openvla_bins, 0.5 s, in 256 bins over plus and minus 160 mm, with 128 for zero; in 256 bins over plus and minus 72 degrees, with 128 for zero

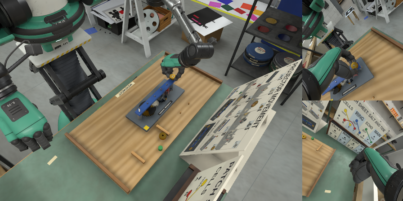R -248 90 511, -1 61 79, 71 56 -42, 0, tips 21 44 80, 17 48 124, 6 44 75, -10 40 66, -22 38 59. L 88 -101 870, -2 62 79, 71 56 -43, 19, tips 15 -29 124, 23 -63 125, 6 -62 126, -10 -43 56, -22 -42 51. Base. Camera 724, 1 -61 -79

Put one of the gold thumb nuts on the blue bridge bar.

128 128 128 128 128 128 0 128 128 128 128 128 128 128 128 128 128 128 128 128 128 128 128 128 128 129 135 137 9 128 128 128 128 128 128 128 128 128 128 128 128 128 128 128 128 128 128
